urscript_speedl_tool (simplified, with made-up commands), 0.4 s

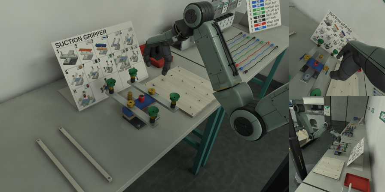R 72 451 747, 0 100 0, -72 0 70, 38, tips 19 17 148, 20 95 150, 8 53 89, -13 48 79. Base. Camera 669, 4 62 78, 100 -6 0

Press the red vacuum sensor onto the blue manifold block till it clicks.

halt
